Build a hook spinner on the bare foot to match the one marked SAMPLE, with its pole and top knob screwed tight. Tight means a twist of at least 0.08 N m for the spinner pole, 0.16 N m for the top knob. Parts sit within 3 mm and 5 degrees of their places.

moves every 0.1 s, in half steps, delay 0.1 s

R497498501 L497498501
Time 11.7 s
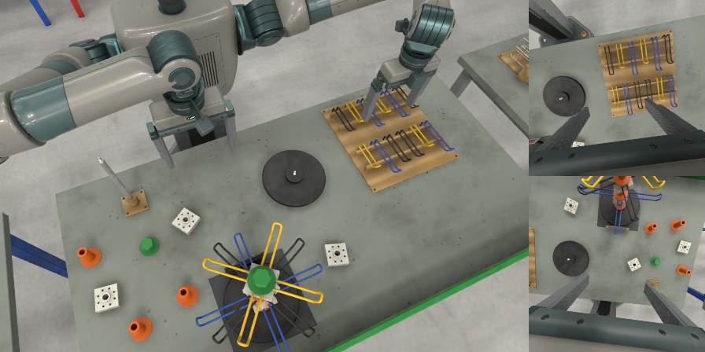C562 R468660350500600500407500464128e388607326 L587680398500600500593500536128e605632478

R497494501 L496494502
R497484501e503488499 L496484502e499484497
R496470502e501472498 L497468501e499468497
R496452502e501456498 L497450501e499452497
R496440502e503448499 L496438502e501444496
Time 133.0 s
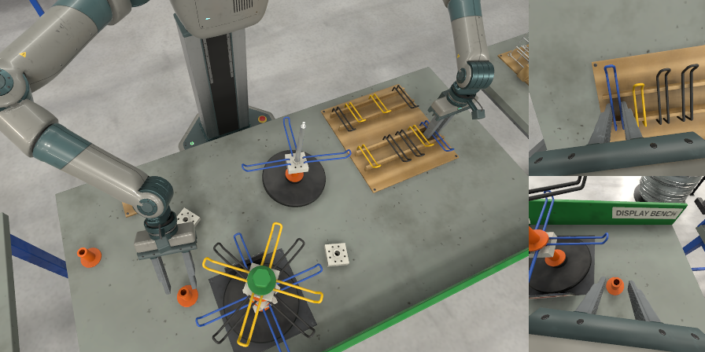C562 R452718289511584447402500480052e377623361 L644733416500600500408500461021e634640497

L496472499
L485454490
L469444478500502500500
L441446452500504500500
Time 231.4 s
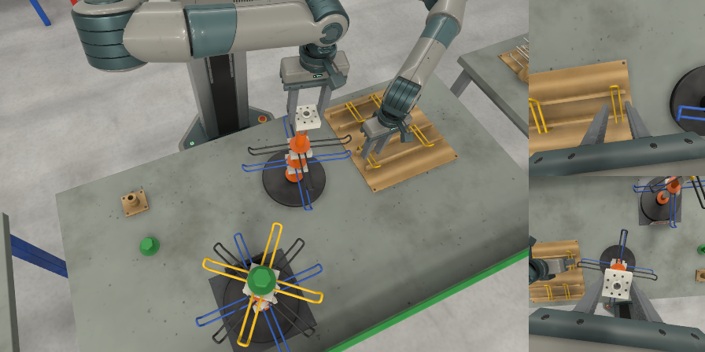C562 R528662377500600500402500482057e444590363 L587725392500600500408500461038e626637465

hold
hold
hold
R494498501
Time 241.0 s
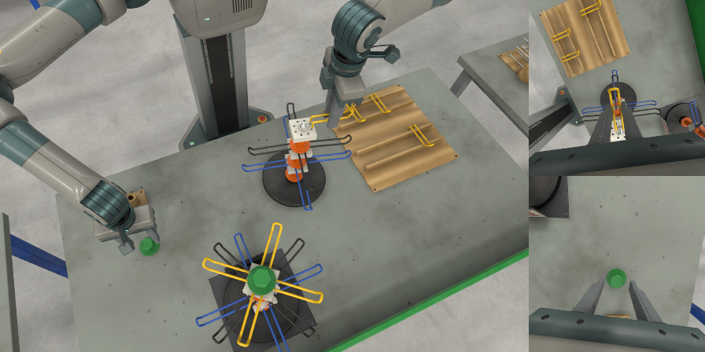C562 R422726320500600500404500471057e359629370 L544667379500600500518500402021e605604437

hold
hold
hold
hold
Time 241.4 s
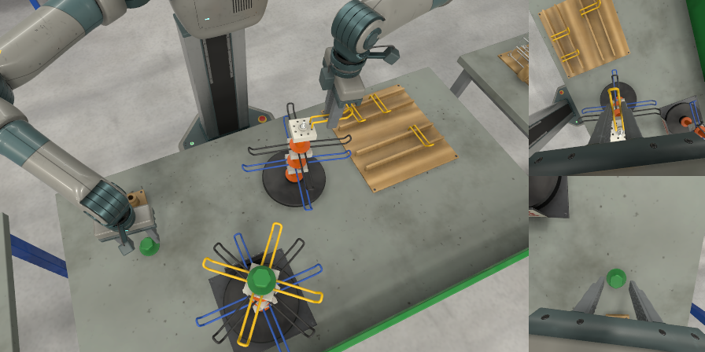C562 R422726320500600500404500471057e359629371 L544667379500600500518500402021e605604437

hold
hold
L502498504
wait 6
L500500503
L500504503
L502506504
L502508504
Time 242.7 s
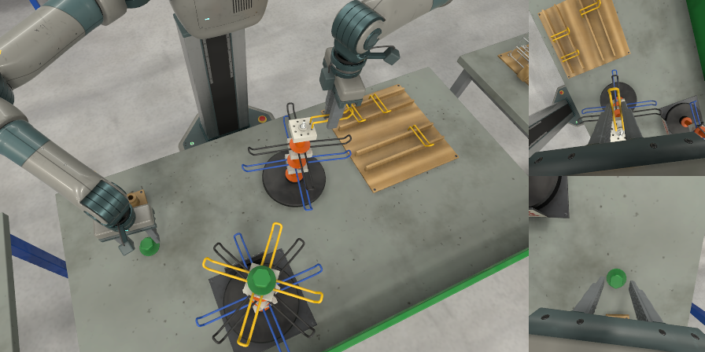C562 R422726320500600500404500471057e359629371 L544668379500600500518500402021e605605438

L502510504
L500512503
L500512503
L500512503
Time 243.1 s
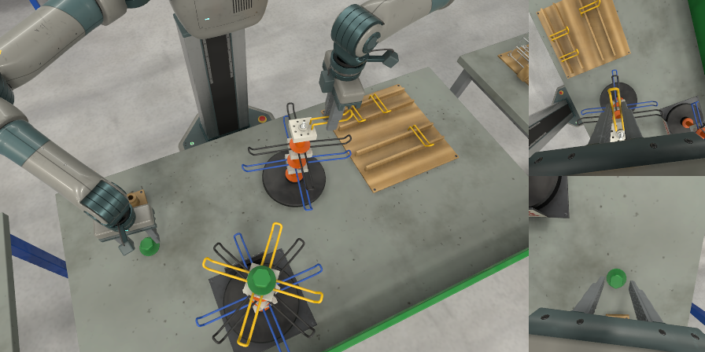C562 R422726320500600500404500471057e359629371 L544670379500600500518500402021e606606437

L500510503
L502510504
L502510504
L502510504
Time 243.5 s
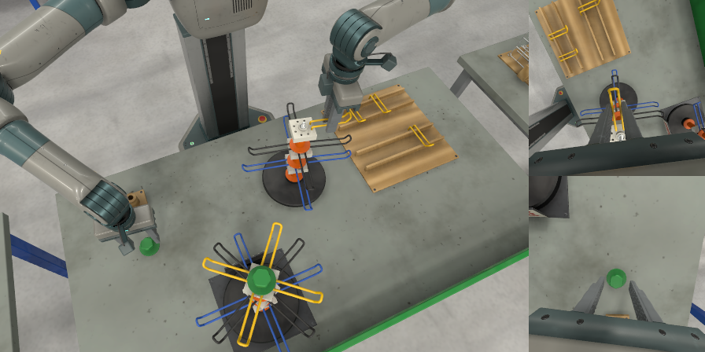C562 R422726320500600500404500471057e359629371 L544672379500600500518500402021e606607437

L500510503e500500500
Le498498499
hold
hold
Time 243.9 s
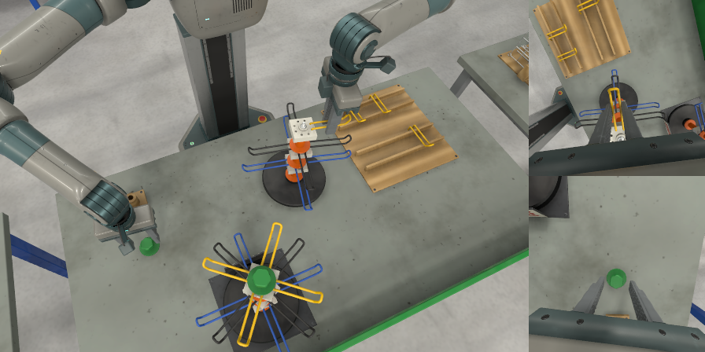C562 R422726320500600500404500471057e359629371 L544673379500600500518500402021e606607437

L500500503500500500517
hold
hold
hold
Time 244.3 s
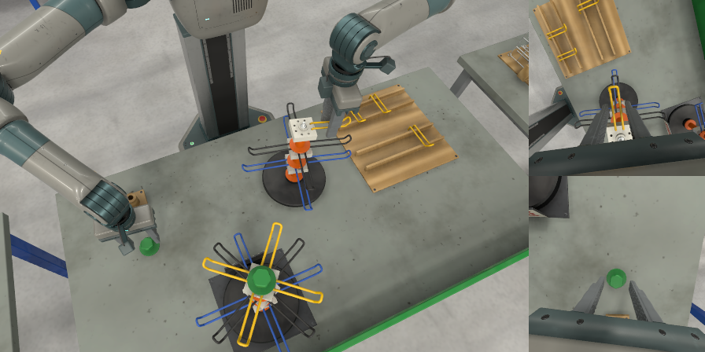C562 R422726320500600500404500471057e359629371 L544674379500600500518500402038e606607437

L502496504
L502486504
L503470507500502500500
L512448518500508500500
L523432536498516499500
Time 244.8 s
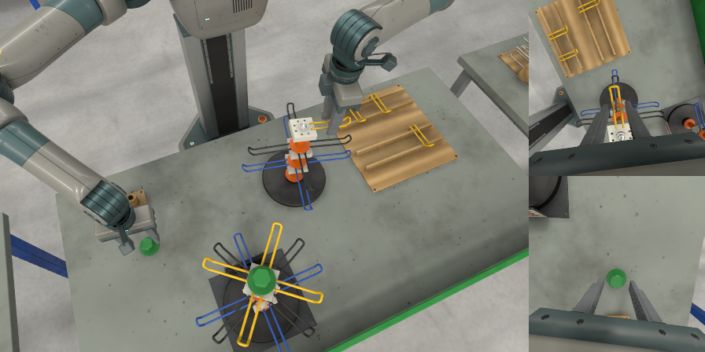C562 R422726320500600500404500471057e359629371 L544669379500600500516500401038e606605438

L538436560499530502500
L553454580500542500500
L559490589500550500500
L561524590500552500500
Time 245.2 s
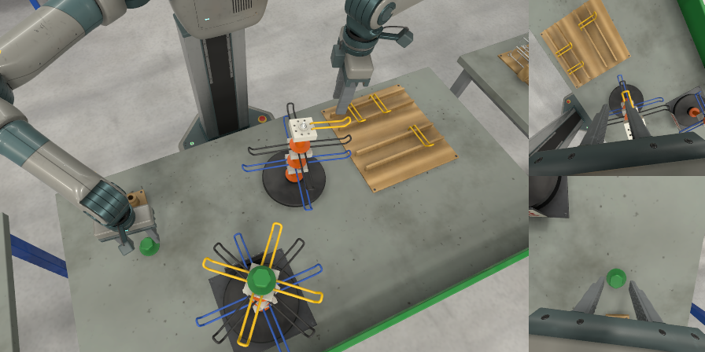C562 R422726320500600500404500471057e359629371 L552661391500600499494499400038e614602450

L557564585502554501500
L553590580503554500500
L551610576503554500500
L551616576501554498500e546570577
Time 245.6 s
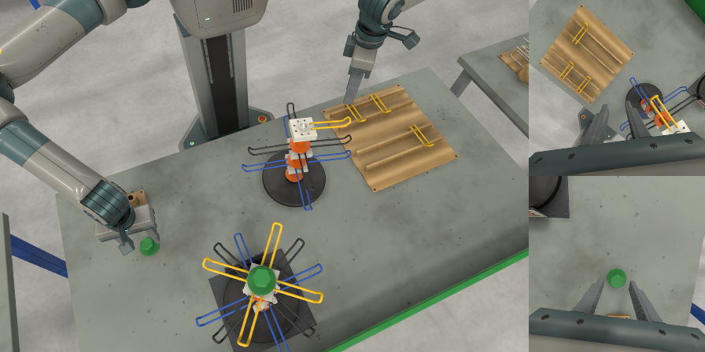C562 R422726320500600500404500471057e359629371 L562675405500600500463500407038e624613463

L550618578500554500500
L550618578500554500500
L548618577500554500500
L548618577500554500500
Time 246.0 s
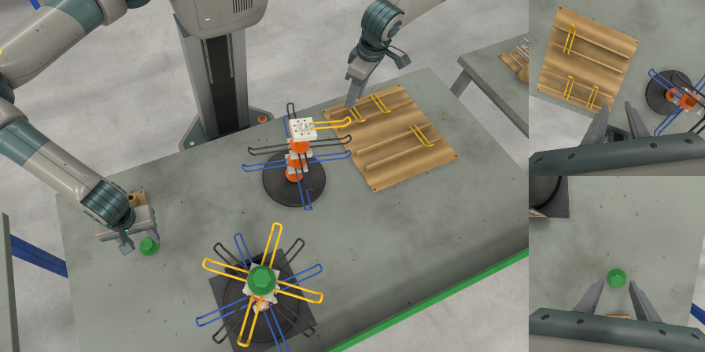C562 R422726320500600500404500471057e359630371 L570696418500600500435500424038e631625478

L550618575500552500500e520556588
L548614574500552500500e515544585
L543602568500546500500
L535586557500540500500
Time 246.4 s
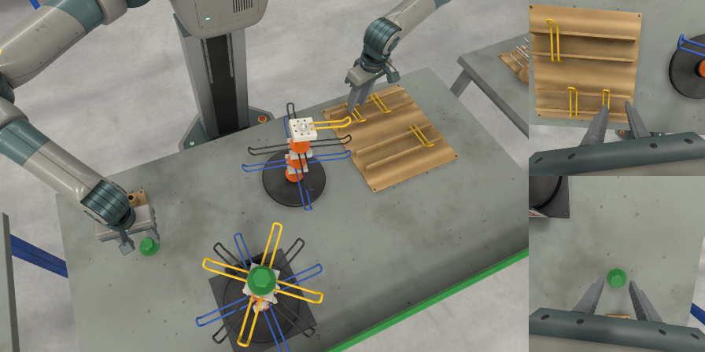C562 R422726320500600500404500471057e359629370 L579716430500600500415500448038e634634493

L525562540498528499500
L517540527498518499500
L508520516500510500500
hold
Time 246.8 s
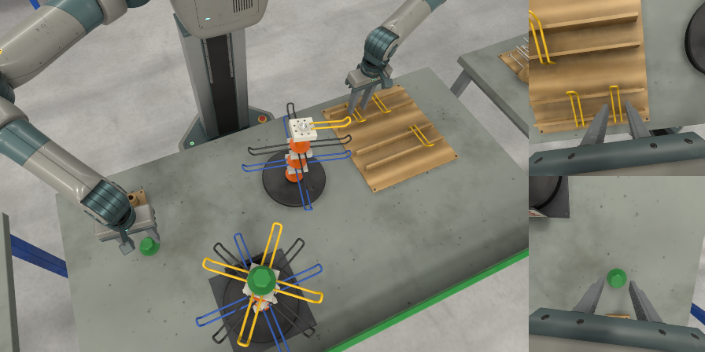C562 R422726320500600500404500471057e359630370 L582725436500600500408500460038e634637500

hold
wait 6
L498500499
hold
L497500500
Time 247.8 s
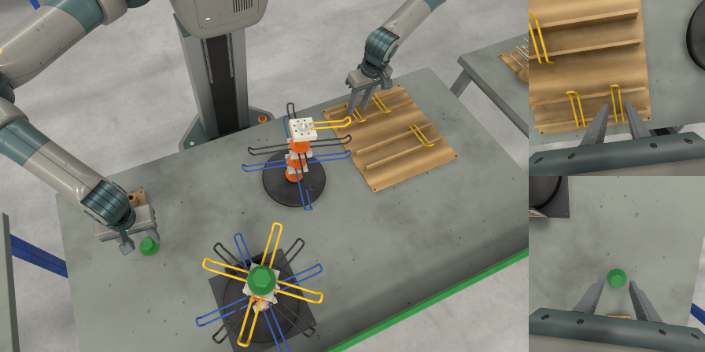C562 R422726320500600500404500471057e359630370 L582725436500600500408500461038e634637500

hold
hold
hold
L499506502
L499516502
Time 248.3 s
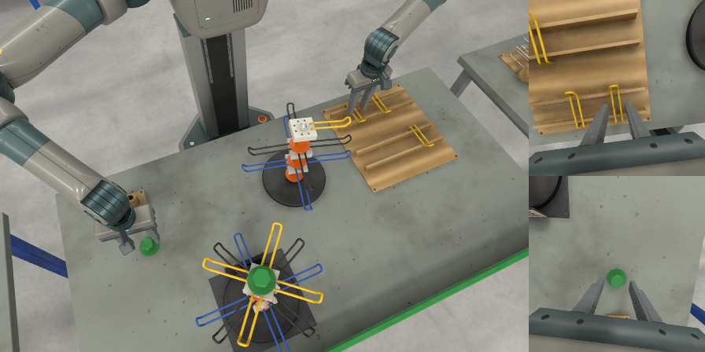C562 R422726320500600500404500471057e359630370 L582725436500600500408500461038e634637500

L499530502
L499538502
L499534502
L499524502498500499500
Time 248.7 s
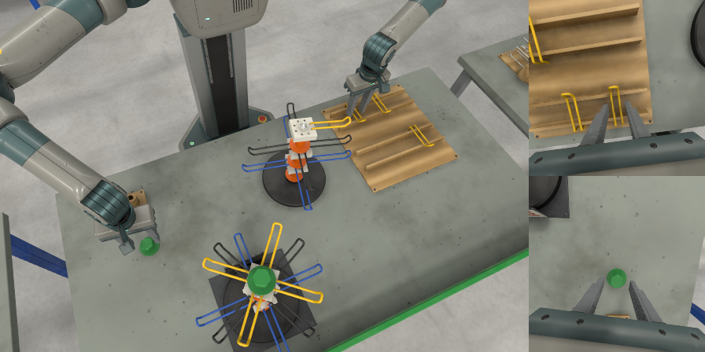C562 R422726320500600500404500471057e359630370 L582731436500600501408500461038e634640498

hold
L499504502
hold
hold
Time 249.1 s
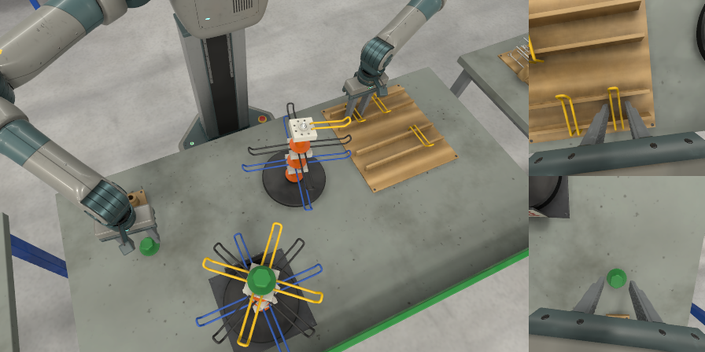C562 R422726320500600500404500471057e359630370 L582733436500600500408500461038e634641498

L502498501500500500462
hold
hold
L499498502
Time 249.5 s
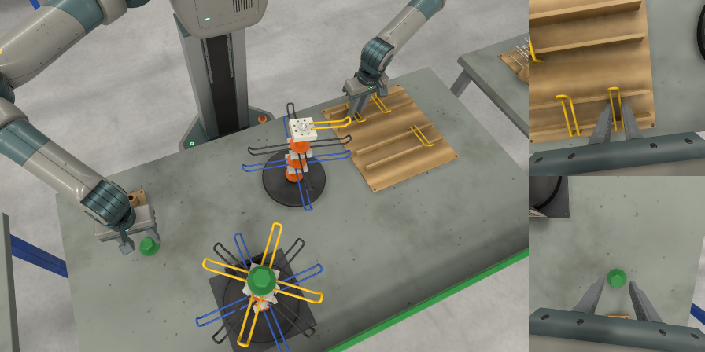C562 R422726320500600500404500471057e359630370 L582733436500600500408500461021e634641498

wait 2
L499488502
L499474502
L491450496500506500500
L478430489500514500500e500466476
L454414475500530500500
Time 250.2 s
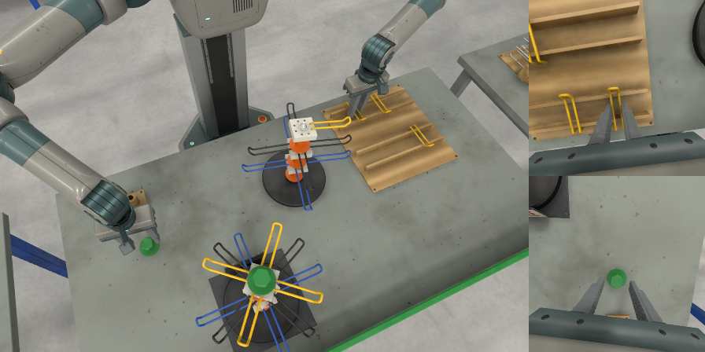C562 R422726320500600500404500471057e359629370 L581728435500600500407500462021e634638498

L434408462498542499500
L417406451498554499500
L411404446498558499500
L406402445500562500500
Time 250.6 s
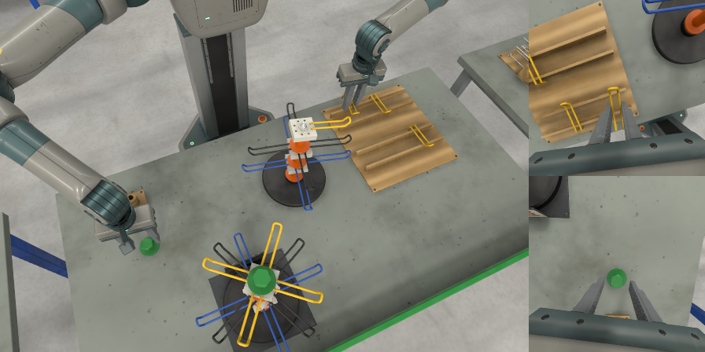C562 R422726320500600500404500471057e359629370 L570712428501600499401500487021e632631482

L404402446499562502500e459442379
L404402446499562502500
L404402446497562500500
L405404444497562500500
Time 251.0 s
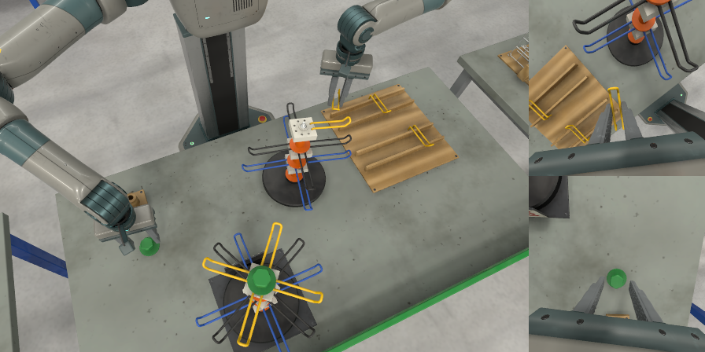C562 R422726320500600500404500471057e359629370 L553695418500600498403501525021e624621461

L405404444496562502500
L405404444498562503500e432442409
L408406444499562502500e429442414
L409412437499562502500e423448418
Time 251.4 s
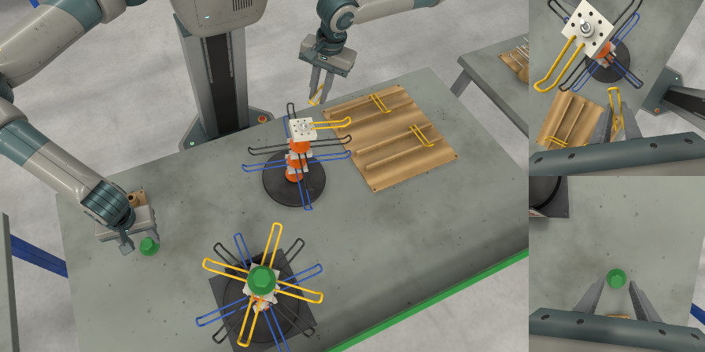C562 R422726320500600500404500471057e359629370 L537679407499600497419501559021e613611445

L413422430498562503500
L420436420498562503500
L428450409498562503500
L436466397498560503500
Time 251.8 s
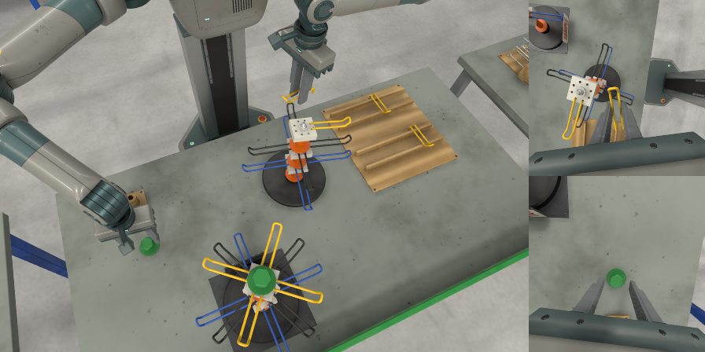C562 R422726320500600500404500471057e359630371 L522666394496600498446500584021e599605431

L443482395498558503500
L456498407496548502500
L470510429496536502500
L486518461
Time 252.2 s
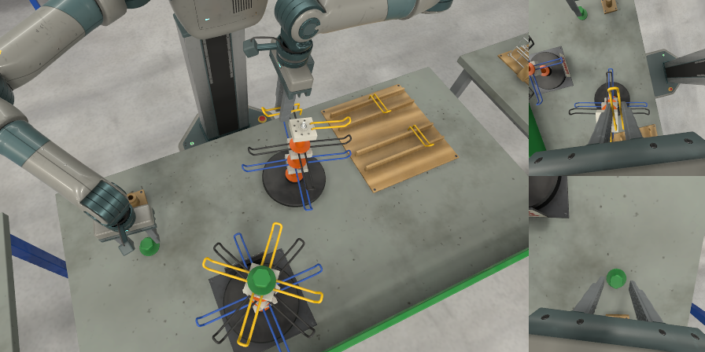C562 R422726320500600500404500471057e359629370 L512663377494600499477499597021e587607421

L497518483497508500500
hold
hold
hold
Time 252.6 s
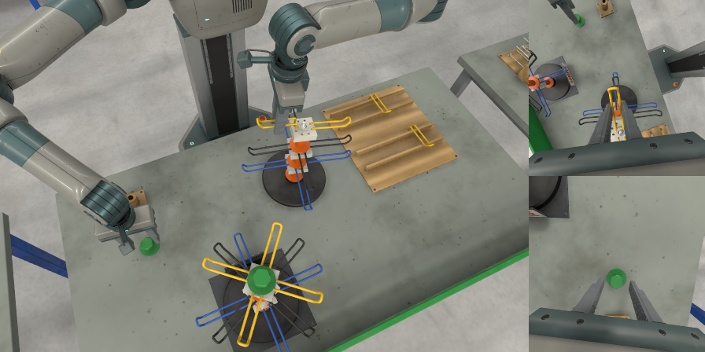C562 R422726320500600500404500471057e359629371 L511666373494600498482501598021e586609420

hold
hold
hold
L504498505
hold
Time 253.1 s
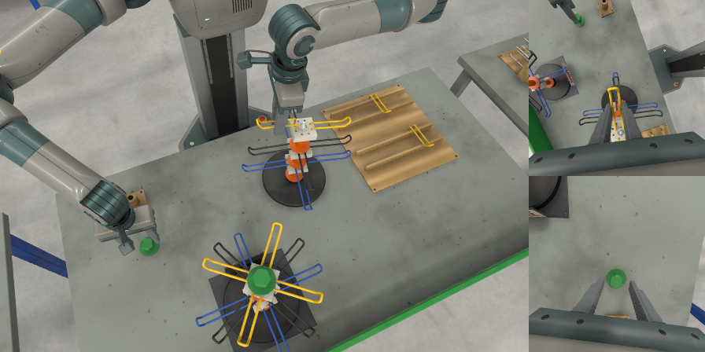C562 R422726320500600500404500471057e359629371 L511666373494600498482501598021e586609420

hold
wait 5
L500500503
L500504503
L499506504500500497500
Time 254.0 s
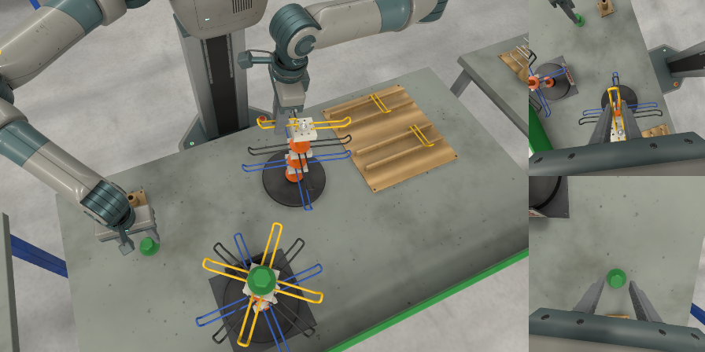C562 R422726320500600500404500471057e359629371 L511666373494600498482501598021e587609420

L499508504
L500510503
L500510503
L502512504
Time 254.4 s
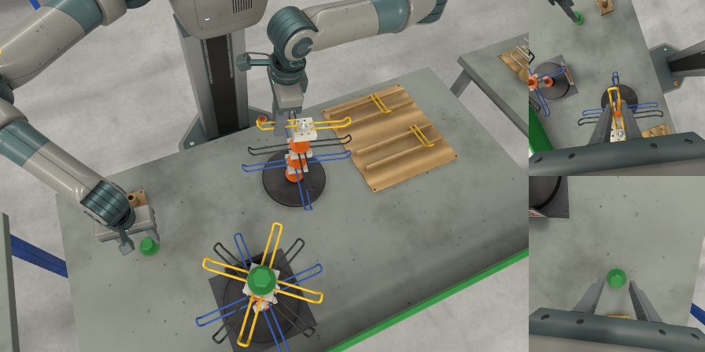C562 R422726320500600500404500471057e359629371 L511668373495600498482501598021e586610420

L502510504
L500510503
L500510503
L500510503
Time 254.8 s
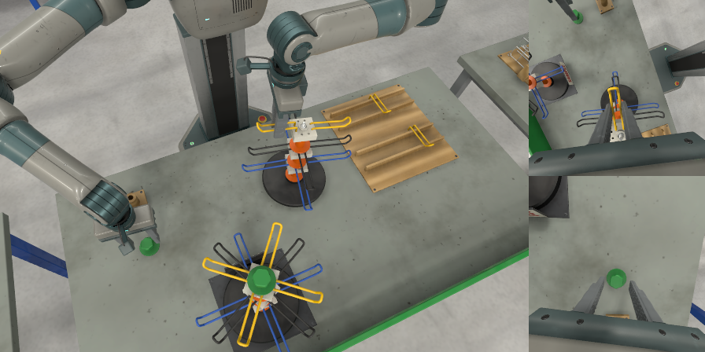C562 R422726320500600500404500471057e359629371 L511670373495600498482501598021e586611419

L500510503
L500508503
L500506503
hold
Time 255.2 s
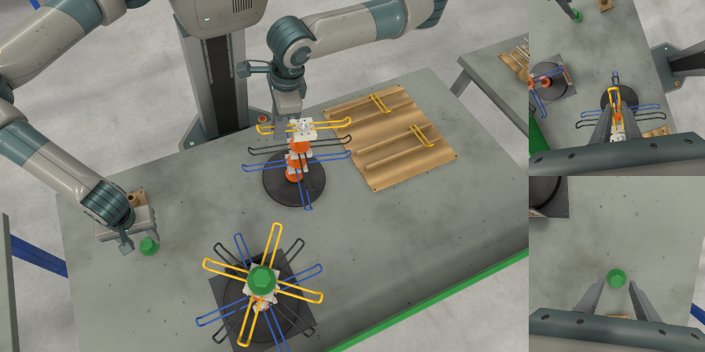C562 R422726320500600500404500471057e359629371 L511672373495600498482501598021e586613419

hold
hold
L500500503500500500517
hold
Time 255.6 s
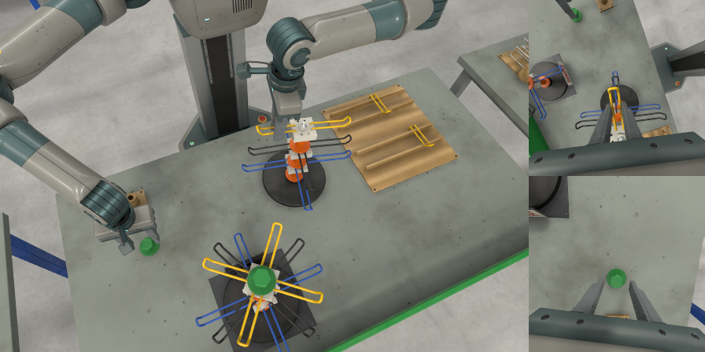C562 R422726320500600500404500471057e359629371 L511672373495600498482501598021e586613419

hold
L502498504
L502496504
L502484504
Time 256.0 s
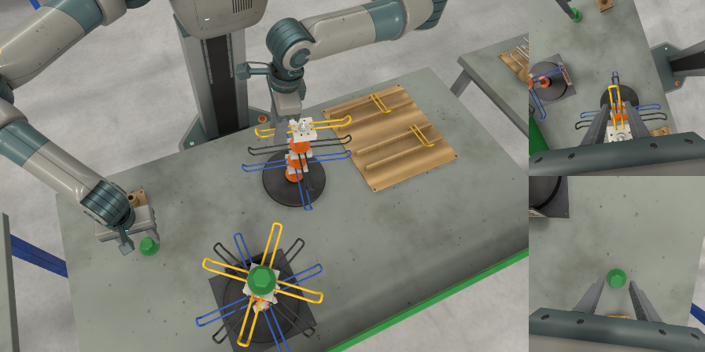C562 R422726320500600500404500471057e359629371 L511673373495600498482501598038e586613419

L504470505
L517452514500492500500
L535438530500484500500
L563440550500470500500e554458548
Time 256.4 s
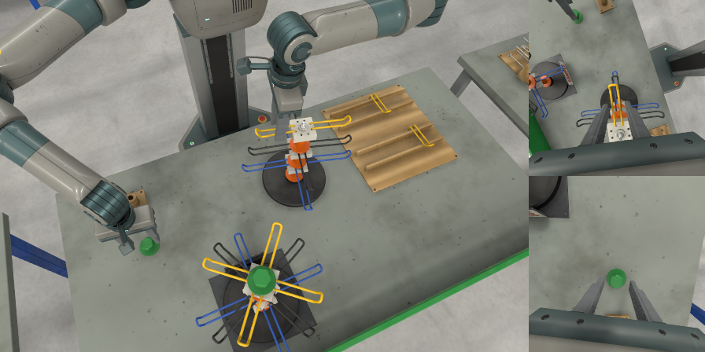C562 R422726320500600500404500471057e359629371 L512667374495600498480501598038e588609421

L587450567500460500500
L602468578501452498500
L605488583501448498500
L604510582501448498500
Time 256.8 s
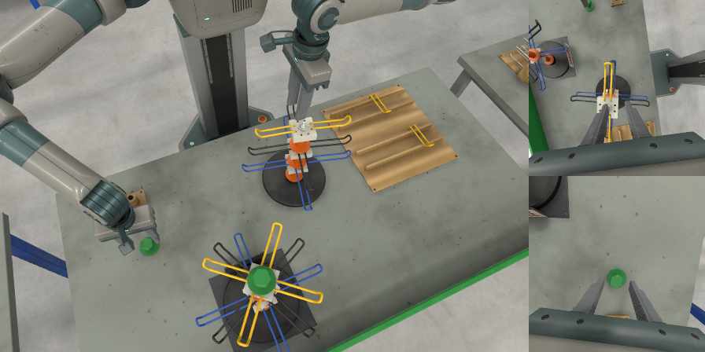C562 R422726320500600500404500471057e359629370 L527660385496600497457501590038e603604435

L602528581503448500500
L599548578503448500500
L597564577504446498500e573536594
L596580576504446498500e569540599
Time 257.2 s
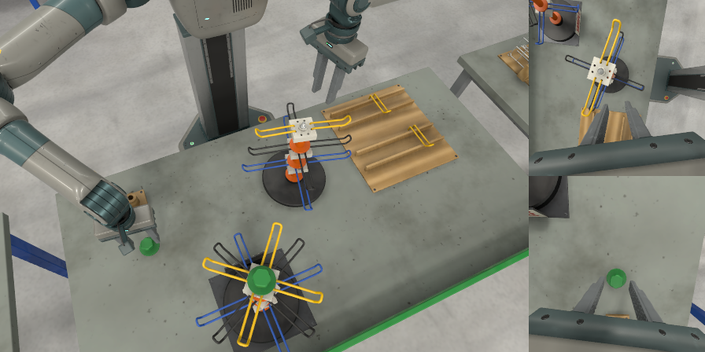C562 R422726320500600500404500471057e359629370 L544665398497600496431501573038e617608452

L594586575503446500500e564548603
L594590575503448500500
L593590576503448500500
L594592575501448498500
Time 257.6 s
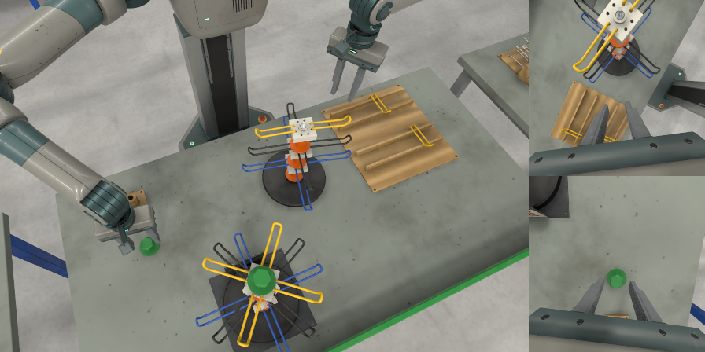C562 R422726320500600500404500471057e359629370 L561680411499600497412500547038e628617470

L592592574501448498500
L592592574501448498500
L592590574503446500500
L591590575503446500500e516538615
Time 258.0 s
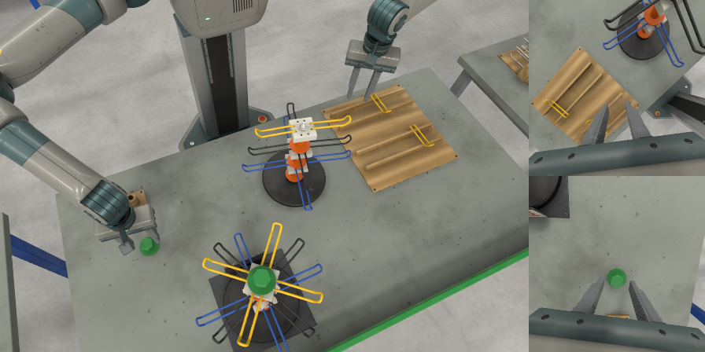C562 R422726320500600500404500471057e359629370 L577697423500600498401500517038e634627491

L591590575503448500500e510528613
L591590573501448498500
L587588570501450498500
L579578564501454498500
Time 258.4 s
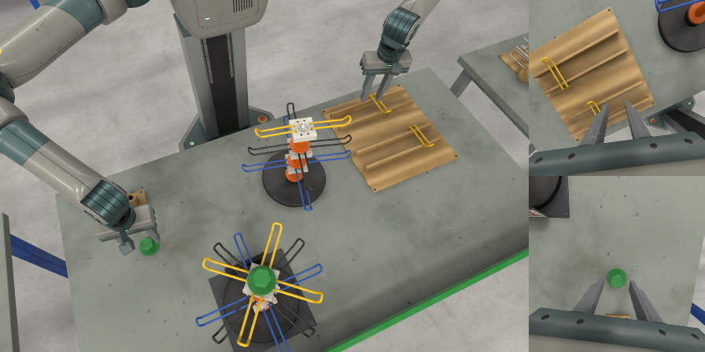C562 R422726320500600500404500471057e359629370 L593713436500600500401500485038e635632511

L566566555500462500500
L548546539500472500500
L532530528500482500500
L517514514
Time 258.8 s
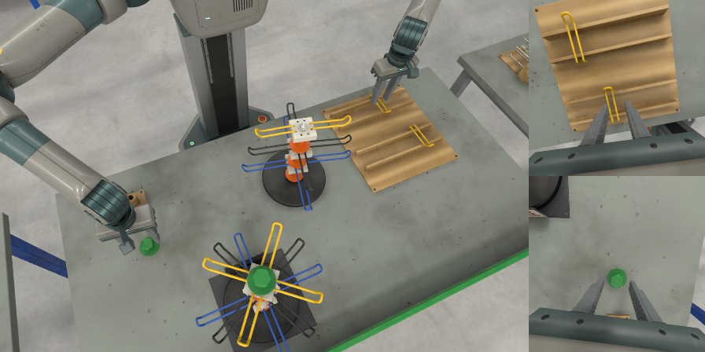C562 R422726321500600500404500471057e359629370 L604724445500600500407500463038e634634522

L507506507
hold
hold
hold
